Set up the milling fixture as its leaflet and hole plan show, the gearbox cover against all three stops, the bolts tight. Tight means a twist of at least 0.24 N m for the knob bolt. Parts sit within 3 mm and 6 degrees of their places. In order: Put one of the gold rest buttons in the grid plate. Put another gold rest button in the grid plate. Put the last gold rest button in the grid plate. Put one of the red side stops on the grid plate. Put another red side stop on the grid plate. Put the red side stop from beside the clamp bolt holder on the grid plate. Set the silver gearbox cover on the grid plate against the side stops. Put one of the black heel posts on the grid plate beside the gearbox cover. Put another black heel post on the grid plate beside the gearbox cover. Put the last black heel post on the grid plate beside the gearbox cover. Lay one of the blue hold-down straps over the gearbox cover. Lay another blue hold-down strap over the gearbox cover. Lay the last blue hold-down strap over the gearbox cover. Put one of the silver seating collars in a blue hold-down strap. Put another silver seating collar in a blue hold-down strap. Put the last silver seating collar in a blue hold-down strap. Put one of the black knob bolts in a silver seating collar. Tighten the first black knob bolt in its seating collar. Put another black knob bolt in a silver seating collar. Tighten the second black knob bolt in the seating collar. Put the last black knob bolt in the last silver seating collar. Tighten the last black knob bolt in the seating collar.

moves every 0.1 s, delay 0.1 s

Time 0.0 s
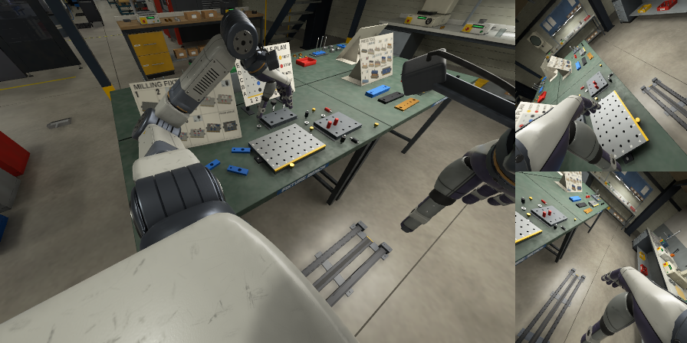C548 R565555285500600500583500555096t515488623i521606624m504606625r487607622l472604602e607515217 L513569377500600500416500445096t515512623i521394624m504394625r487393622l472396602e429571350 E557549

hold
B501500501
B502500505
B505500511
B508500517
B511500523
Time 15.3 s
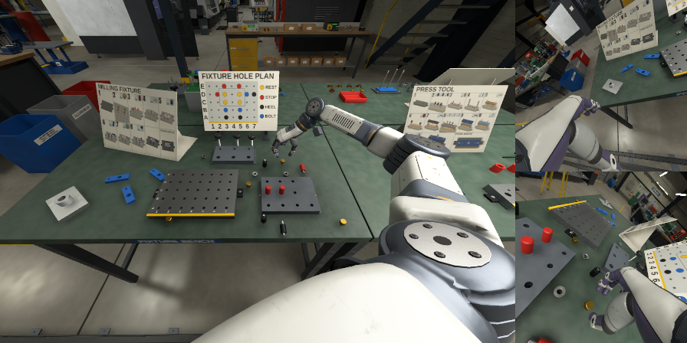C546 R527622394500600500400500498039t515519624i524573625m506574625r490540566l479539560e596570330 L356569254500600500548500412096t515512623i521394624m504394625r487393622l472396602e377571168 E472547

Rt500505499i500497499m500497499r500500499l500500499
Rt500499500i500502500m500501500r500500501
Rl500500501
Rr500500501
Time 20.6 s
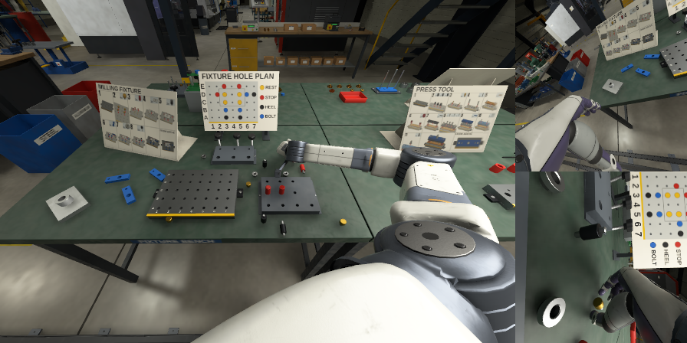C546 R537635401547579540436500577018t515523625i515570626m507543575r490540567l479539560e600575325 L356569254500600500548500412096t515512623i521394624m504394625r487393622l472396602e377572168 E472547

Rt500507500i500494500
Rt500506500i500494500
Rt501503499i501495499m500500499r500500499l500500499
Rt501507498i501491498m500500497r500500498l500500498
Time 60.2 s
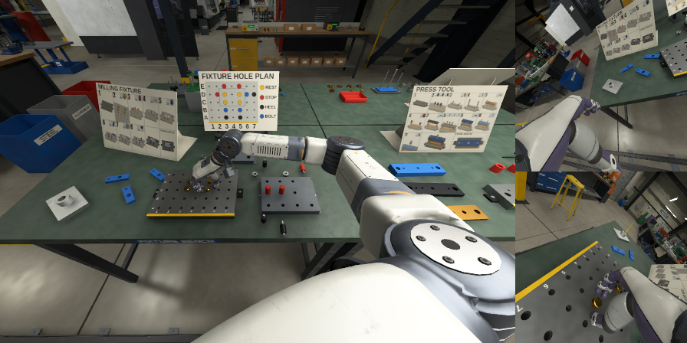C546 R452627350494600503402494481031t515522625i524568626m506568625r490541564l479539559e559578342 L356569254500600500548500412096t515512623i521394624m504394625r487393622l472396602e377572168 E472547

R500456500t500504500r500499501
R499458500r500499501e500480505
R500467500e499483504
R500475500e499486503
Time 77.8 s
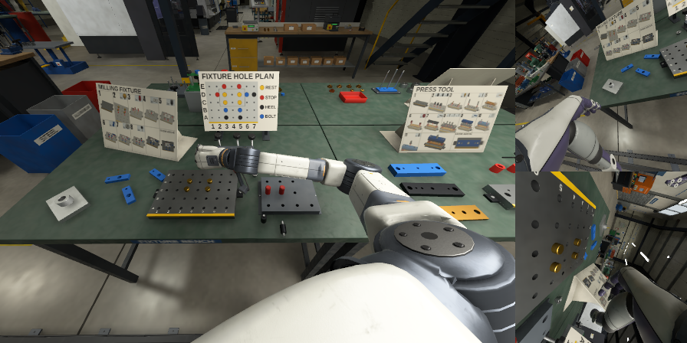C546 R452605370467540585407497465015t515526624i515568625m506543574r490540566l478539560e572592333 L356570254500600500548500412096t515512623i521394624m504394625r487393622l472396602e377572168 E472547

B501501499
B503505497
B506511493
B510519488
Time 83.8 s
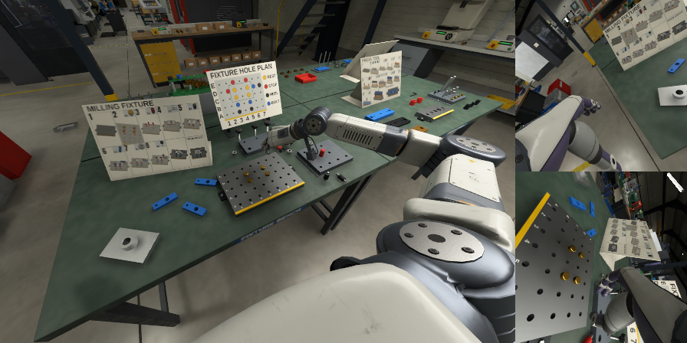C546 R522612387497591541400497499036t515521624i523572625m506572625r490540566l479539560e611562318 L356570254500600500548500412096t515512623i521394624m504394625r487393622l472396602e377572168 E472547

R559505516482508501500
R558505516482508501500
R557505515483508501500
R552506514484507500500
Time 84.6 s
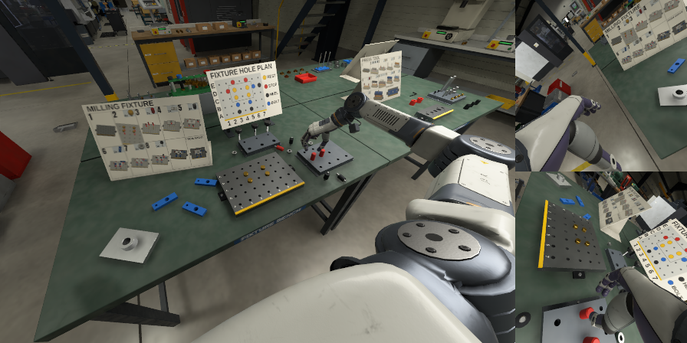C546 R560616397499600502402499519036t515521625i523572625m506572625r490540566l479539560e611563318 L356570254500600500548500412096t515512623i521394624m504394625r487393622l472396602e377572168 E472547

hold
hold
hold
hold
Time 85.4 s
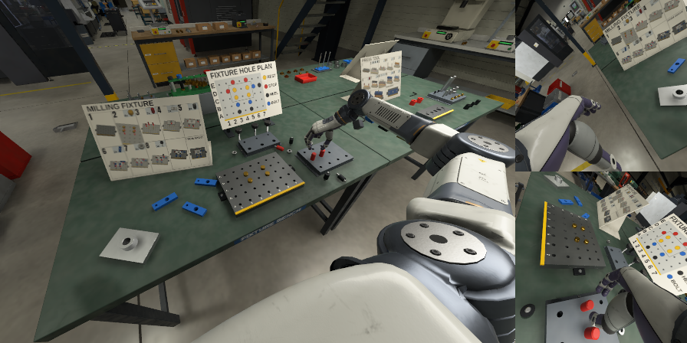C546 R561614397499600500402499519036t515521625i523572625m506572625r490540566l479539560e611562319 L356570254500600500548500412096t515512623i521394624m504394625r487393622l472396602e377572168 E472547

R501506500
hold
hold
hold
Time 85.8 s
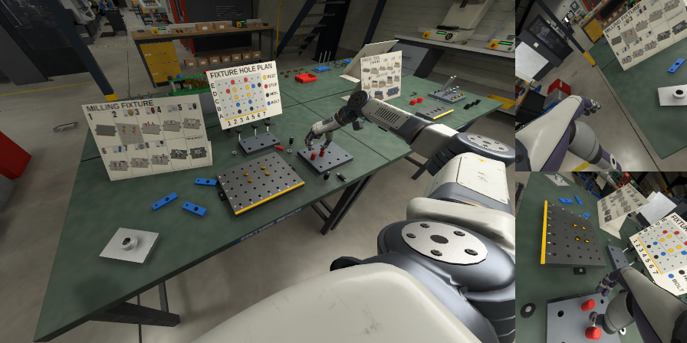C546 R562615397500600500402500519036t515521625i523572625m506572625r490540566l479539560e611562319 L356569254500600500548500412096t515512623i521394624m504394625r487393622l472396602e377571168 E472547

R499511498500501499500
R499521497
R499526498
R500521500501500500500
R500514500
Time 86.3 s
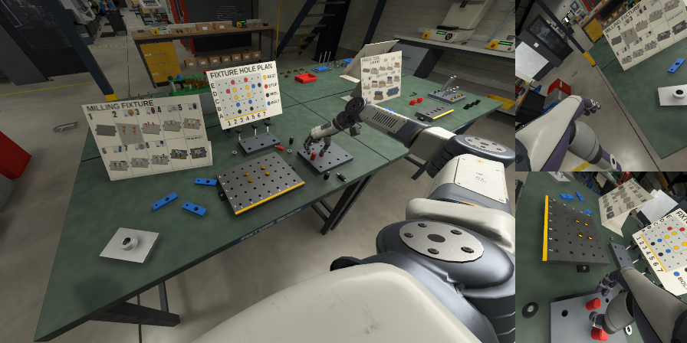C546 R561621396500600500402501520036t515521625i523572625m506572625r490540566l479539560e611563319 L356569254500600500548500412096t515512623i521394624m504394625r487393622l472396602e377571168 E472547

hold
hold
hold
Rt500507500i500494500m500494500
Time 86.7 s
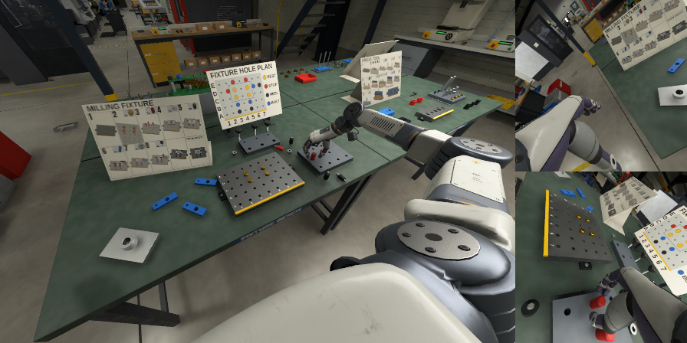C546 R561625396500600501402500520036t515521625i523572625m506572625r490540566l479539560e611564319 L356569254500600500548500412096t515512623i521394624m504394625r487393622l472396602e377572168 E472547

Rt500513500i500488500m500488500
Ri500488500m500488500
Rt500506500i500494500m500495500
Rt500505499i500498499m500498499r500500499l500500499
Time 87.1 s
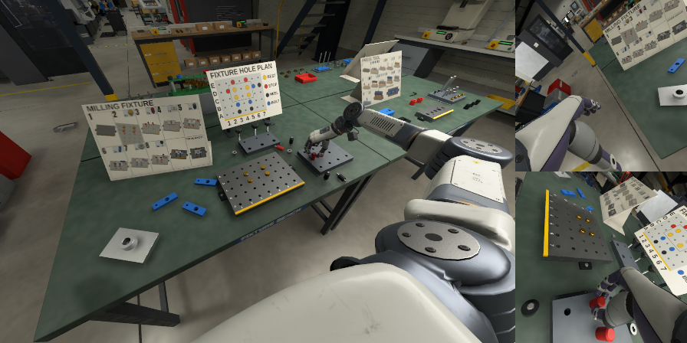C546 R561625396500600501402500520015t515531625i524561626m506562626r490540566l479539560e611564319 L356569254500600500548500412096t515512623i521394624m504394625r487393622l472396602e377571168 E472547

Rt501510496i499497498m500496497r500500497l500500497
Rt501512496i499495498m500495497
Rt501508497i499496499r500500497
Rt500508498i500495499r500500497l501501497
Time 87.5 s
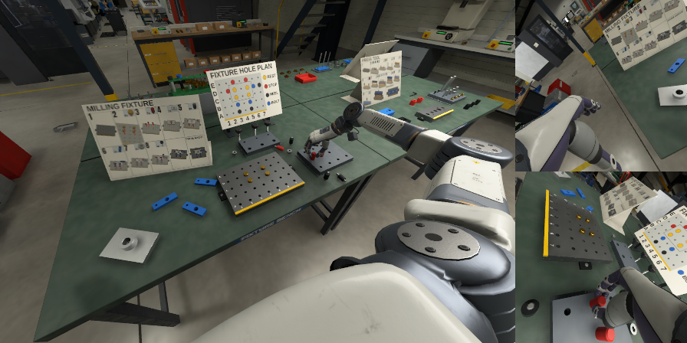C546 R561625396500600501402500520013t515533624i523561625m506562625r490540563l479539557e611564319 L356569254500600500548500412096t515512623i521394624m504394625r487393622l472396602e377571168 E472547

Rr500500497
R500498500r500500497
R499486500i499496499r500500497l500500498
R496473499
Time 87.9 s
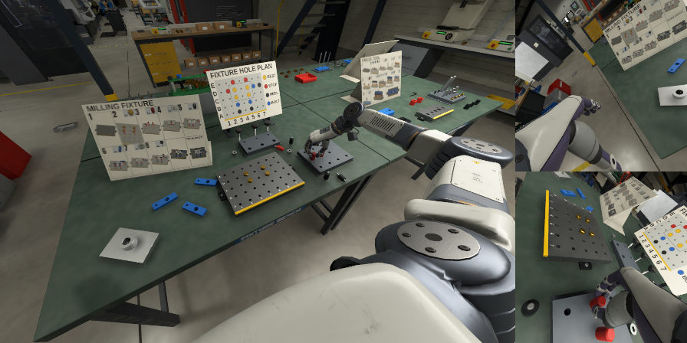C546 R561624396501600500402500520013t515533624i524560625m506562625r491540560l479540554e611563319 L356569254500600500548500412096t515512623i521394624m504394625r487393622l472396602e377572168 E472547

R483466494i499497499r500501498l500500498
R467468488
R452480483
R445491482m500495499r499501499l500501499
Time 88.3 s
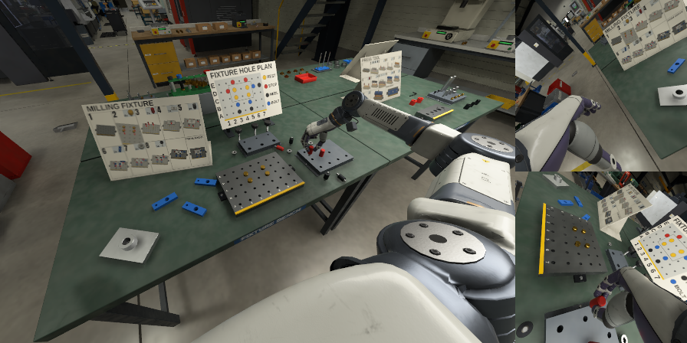C546 R553613393501600501402500520013t515533624i524560625m506562625r491541558l479540552e612561318 L356569254500600500548500412096t515512623i521394624m504394625r487393622l472396602e377572168 E472547

R441499480
R441500480
R441500480r500501499l500501499e486507513
R442500480e483505516
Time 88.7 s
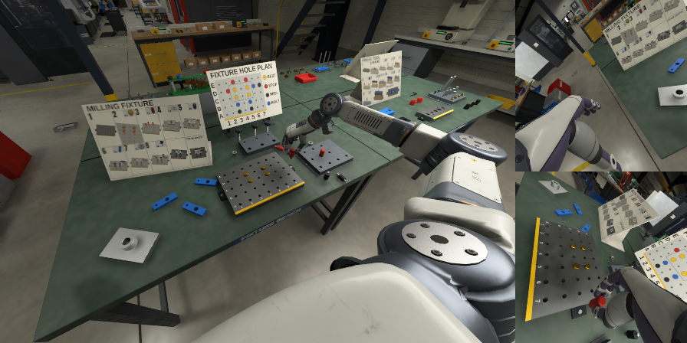C546 R532612386501600501402501520013t515533624i524560625m507562625r490541557l478541552e609563321 L356569254500600500548500412096t515512623i521394624m504394625r487393622l472396602e377571168 E472547

R442499480
R441500479
R441500480
R441500480499499501500
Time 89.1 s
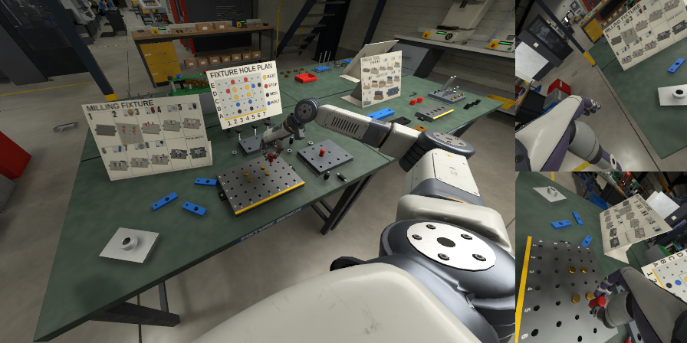C546 R510612378501600501402501520013t515533624i524560625m507562625r490542556l478542551e601566327 L356569254500600500548500412096t515512623i521394624m504394625r487393622l472396602e377571168 E472547

R441499480
R443501480
R449507482
R457514485
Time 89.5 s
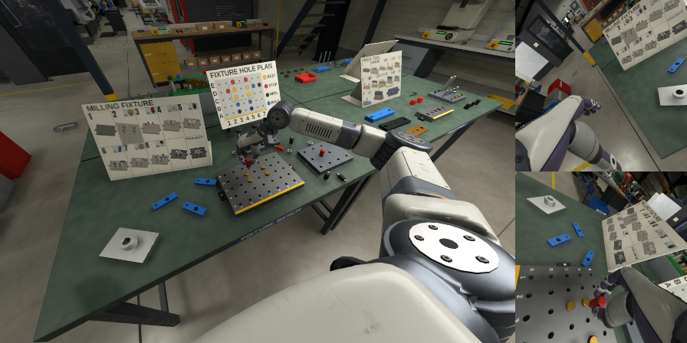C546 R488612370500600500402500519013t515533624i524560625m507562625r490542556l478542551e589570335 L356569254500600500548500412096t515512623i521394624m504394625r487393622l472396602e377571168 E472547

R474518491e482508506
R489519496
R499513500
hold
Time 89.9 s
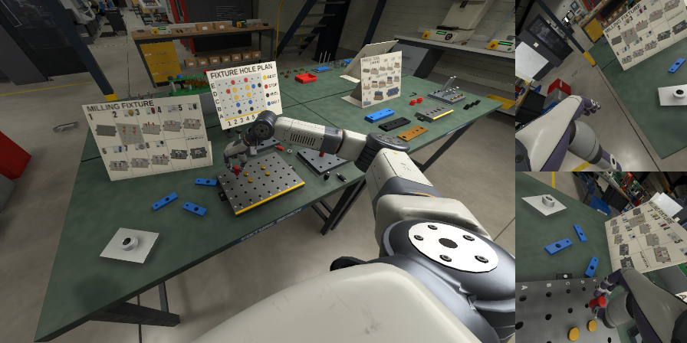C546 R479619366500600500402500519013t515533624i524560625m507562625r490542556l478542551e580574338 L356570254500600500548500412096t515512623i521394624m504394625r487393622l472396602e377572168 E472547

hold
hold
hold
hold
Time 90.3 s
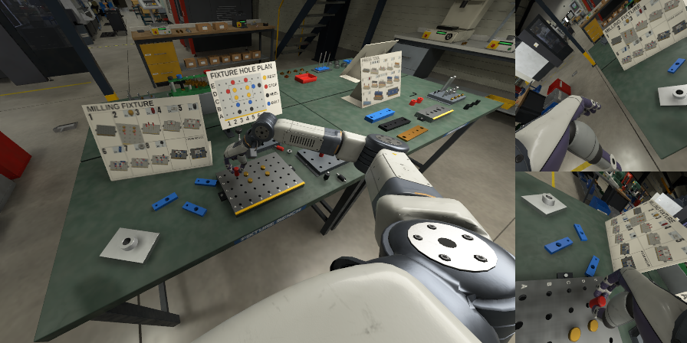C546 R479620366500600500402500519013t515533624i524560625m507562625r490542556l478542551e580575338 L356570254500600500548500412096t515512623i521394624m504394625r487393622l472396602e377572168 E472547

R500501498501500500500
R500502496502500501500
R500503496
R500504499
R500505500
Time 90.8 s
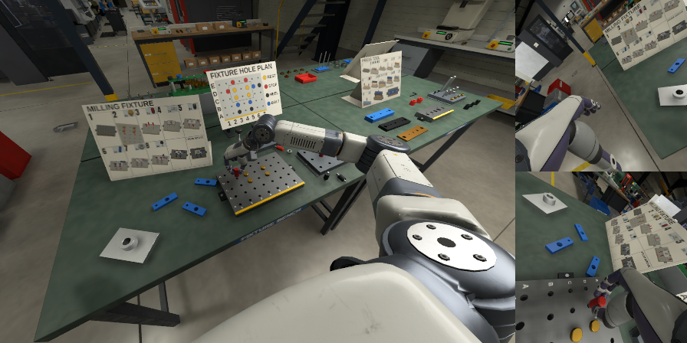C546 R478620365499600502402499519013t515533624i524560625m507562625r490542556l478542551e581575337 L356570254500600500548500412096t515512623i521394624m504394625r487393622l472396602e377572168 E472547

R500507500
R500509500m499494498r500501499
R500510500
R500507500
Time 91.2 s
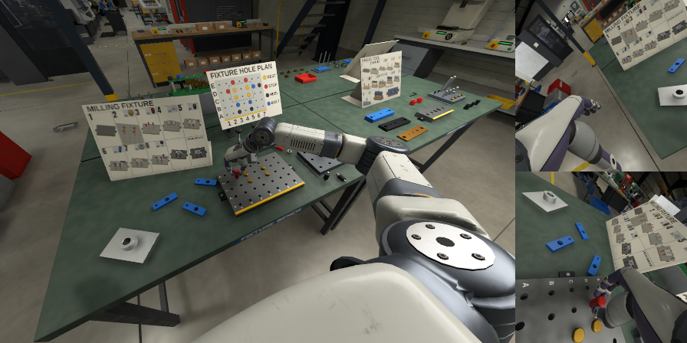C546 R479623365499600501402499519013t515533624i524560625m506562625r490542556l478542551e581576337 L356570254500600500548500412096t515512623i521394624m504394625r487393622l472396602e377572168 E472547

hold
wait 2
Rt500504499i500498500m500497499
Rt500501500i500499500m500499500
Rt500498500i500502500m500502500
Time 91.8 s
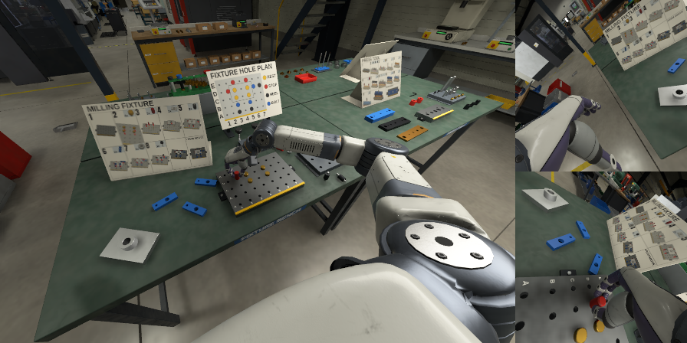C546 R478625366499600501402499519013t515533624i524560625m506562625r490543556l478542551e581577337 L356570254500600500548500412096t515512623i521394624m504394625r487393622l472396602e377572168 E472547

Rt500496500i500505500m500504500
Rt500490500i500512500m500511500r500499502l500499501
Rt500490500m500510500r500498506l501497503
Rt500493500m500506500r500499504l500499504
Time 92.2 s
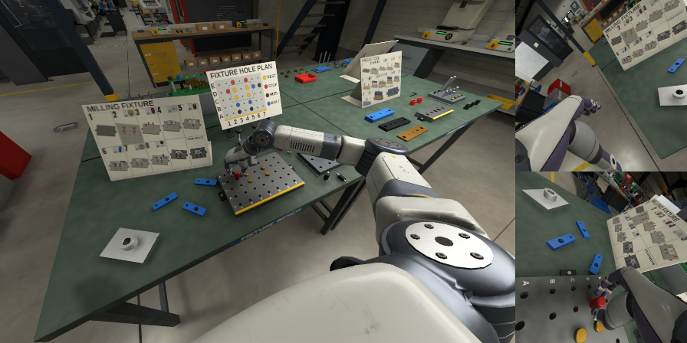C546 R478625365499600501402499519023t515528624i524565625m506566626r490542556l478542551e581577337 L356570254500600500548500412096t515512623i521394624m504394625r487393622l472396602e377572168 E472547

Rr500499503l500499503
Rr500499505l500501504
Rl501499505
Rr500500504
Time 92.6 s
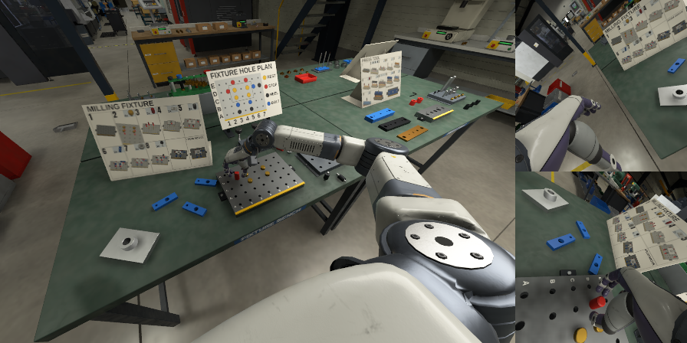C546 R478625366499600501402499519036t515521624i524572625m506573626r490540563l478540556e581577337 L356570254500600500548500412096t515512623i521394624m504394625r487393622l472396602e377572168 E472547

hold
R500493500r500500501
R501481500
R510469504
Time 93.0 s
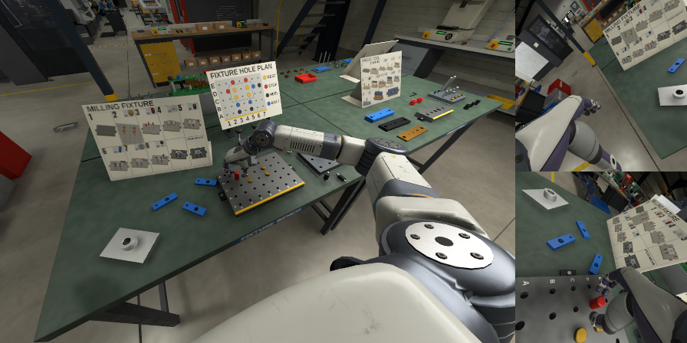C546 R479623365499600501402499519036t515521624i524572625m506572626r490540565l479539559e581576337 L356570254500600500548500412096t515512623i521394624m504394625r487393622l472396602e377572168 E472547

R525466509
R541473516
R552486520
R556497521
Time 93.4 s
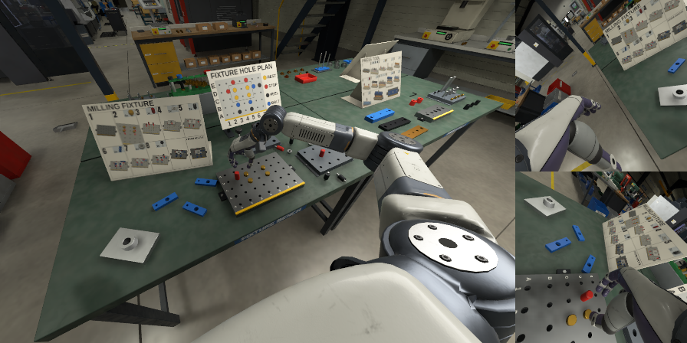C546 R489612370499600502402499519036t515521624i524572625m506572626r490540566l479539559e590570334 L356570254500600500548500412096t515512623i521394624m504394625r487393622l472396602e377572168 E472547

R558500522e532488481
R557500522499500499500e528488482
R557500522e525487483
R557500522
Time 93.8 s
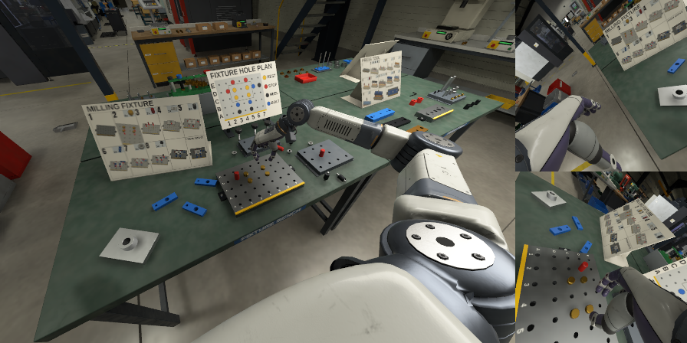C546 R511611378499600501402499519036t515521624i524572625m506572626r490540566l479539559e602566327 L356570254500600500548500412096t515512623i521394624m504394625r487393622l472396602e377572168 E472547

R557500522
R557500522
R556500522
R557501522
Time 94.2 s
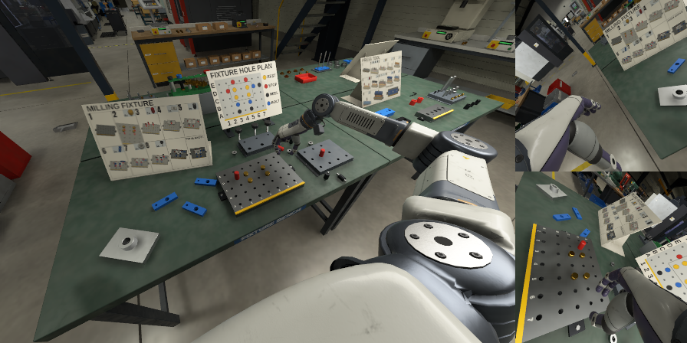C546 R529611386499600501402499519036t515521624i524572625m506572626r490540566l479539559e607563322 L356569254500600500548500412096t515512623i521394624m504394625r487393622l472396602e377572168 E472547

R556500522
R557501522
R557500522
R555501521499500499500
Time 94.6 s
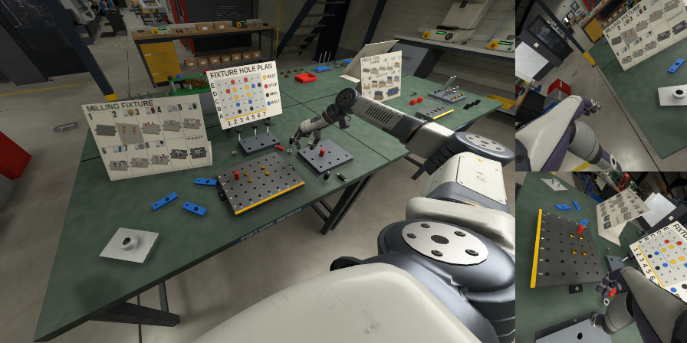C546 R554611396499600501402499519036t515521624i524572625m506572626r490540566l479539559e610562320 L356569254500600500548500412096t515512623i521394624m504394625r487393622l472396602e377572168 E472547

R550502519
R539506515
R524511510e494502505
R510512504e497500503
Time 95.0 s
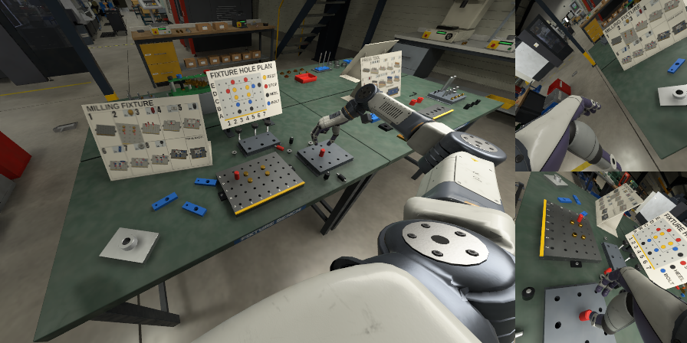C546 R570612402500600500402500519036t515521624i524572625m506572626r490540566l479539559e608563322 L356569254500600500548500412096t515512623i521394624m504394625r487393622l472396602e377571168 E472547

R503508501
R501503500
hold
hold
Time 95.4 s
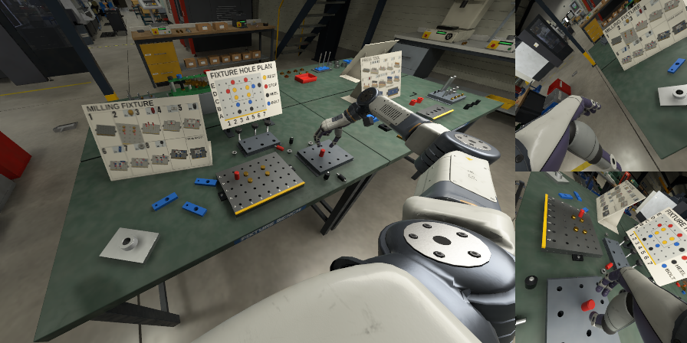C546 R573616403500600500402500519036t515521624i524572625m506572626r490540566l479539559e607563322 L356570254500600500548500412096t515512623i521394624m504394625r487393622l472396602e377572168 E472547

hold
R499510499
R499520499500501501500
R499526499
R500522500
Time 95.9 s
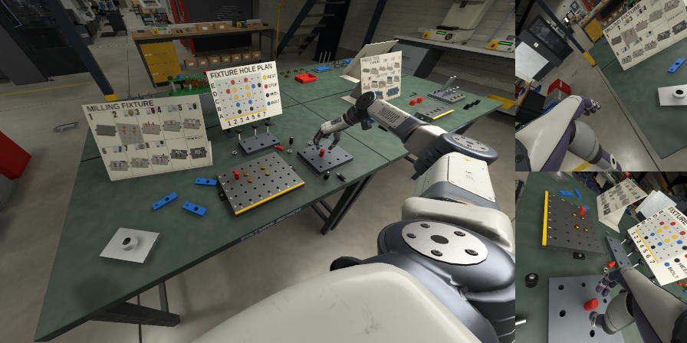C546 R573620403500600500402500520036t515521624i524572625m506572626r490540566l479539559e607564322 L356570254500600500548500412096t515512623i521394624m504394625r487393622l472396602e377572168 E472547

R499513500
hold
R500501500
hold
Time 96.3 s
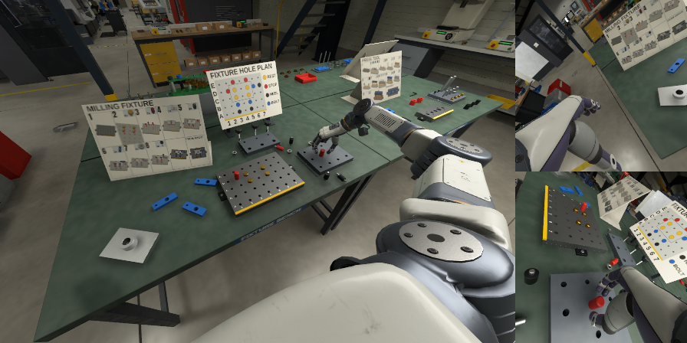C546 R572625403499600500402499520036t515521624i524572625m506572626r490540566l479539559e607566322 L356570254500600500548500412096t515512623i521394624m504394625r487393622l472396602e377572168 E472547

hold
Rt500512500i500488500m501488500
hold
Rt500512500i500487500m500487500
Rt500504500
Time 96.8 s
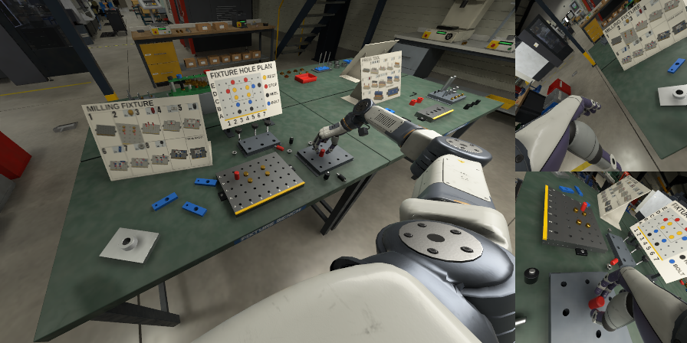C546 R573625403499600500402499520017t515531624i524562626m507562626r490540566l479539559e606566322 L356570254500600500548500412096t515512623i521394624m504394625r487393622l472396602e377572168 E472547

Rt500501499i499499499m500498499
Rt501507497i499497498m500497497r500500499l500500499
Rt502513496i499496498m500495497r500500497l500500497
Rt502515495i499494498l501500497
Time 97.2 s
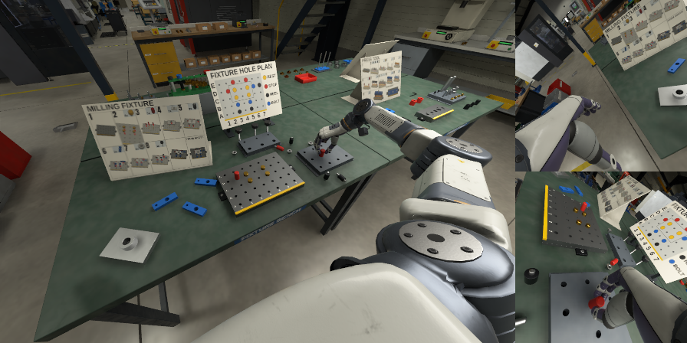C546 R573625403499600500402499520014t515531624i524560625m506560625r490540566l479539559e606566322 L356570254500600500548500412096t515512623i521394624m504394625r487393622l472396602e377572168 E472547

Rt501513496m499494498r500500497
Ri498493498r500500497l501501498
Rl500500498
Rr500500497l500500498
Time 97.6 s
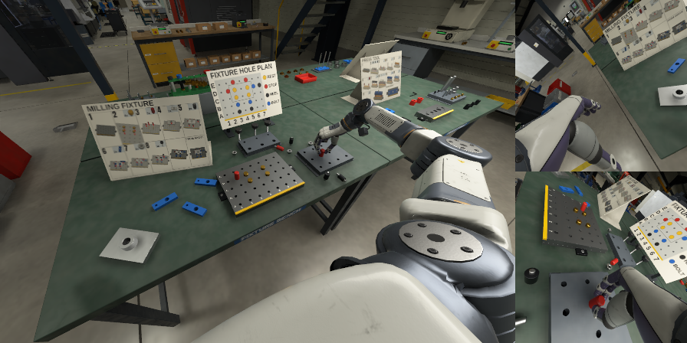C546 R573625403499600500402499520012t515533624i524561625m506560625r491540562l479539556e606566323 L356570254500600500548500412096t515512623i521394624m504394625r487393622l472396602e377572168 E472547

R500493500r500500497l500500498
R499481499
R489474498r499501498l500501498
R471477495
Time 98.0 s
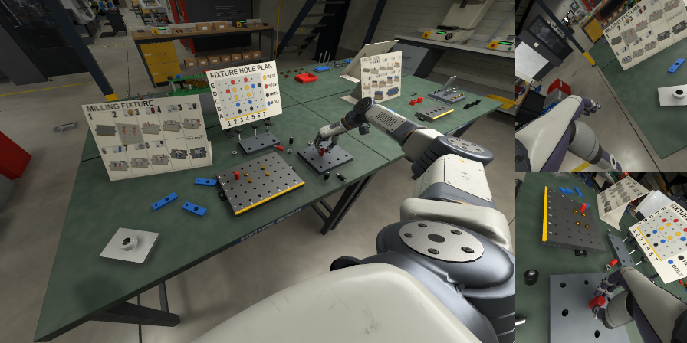C546 R572621403499600500402499520012t515533624i523561625m506559625r491540558l479540553e607565322 L356570254500600500548500412096t515512623i521394624m504394625r487393622l472396602e377572168 E472547

R454486492
R446494491t500512496r500501499l500501499
R444499491
R444500491e492502507
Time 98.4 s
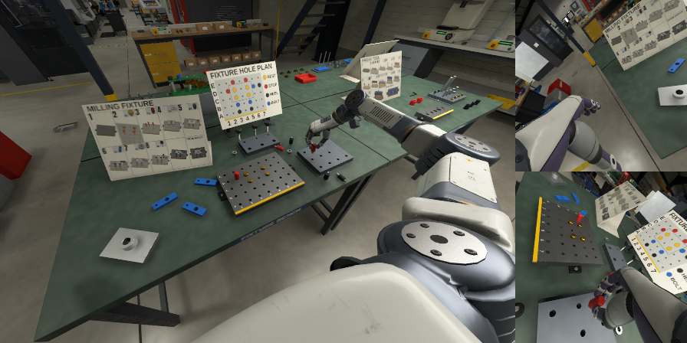C546 R558616400500600500402500520012t515533624i523561625m506559625r490541557l479541552e607564322 L356570254500600500548500412096t515512623i521394624m504394625r487393622l472396602e377572168 E472547

R442500490r500501499l500501499
R443499490
R443500490
R443500491
